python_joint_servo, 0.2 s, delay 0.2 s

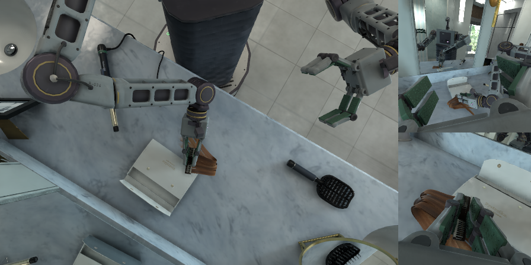R joints 94 35 -130 118 -163 89 132, 583 -194 36, 82 -34 -46, -41 -91 -4, 16. L joints 26 28 -2 120 -80 69 -9, 529 105 382, 24 -97 -7, -88 -25 41, 112. Torso joints 384. Camera 590 -168 944, -9 3 -100, 25 97 0
right.servo_j([1.640, 0.613, -2.267, 2.063, -2.852, 1.560, 2.297])
right.gripper.move(0.016)
left.servo_j([0.454, 0.497, -0.042, 2.093, -1.403, 1.211, -0.154])
left.gripper.move(0.112)
torso.move(0.384)

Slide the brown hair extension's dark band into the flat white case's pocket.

right.servo_j([1.667, 0.632, -2.249, 2.092, -2.831, 1.568, 2.272])
right.gripper.move(0.008)
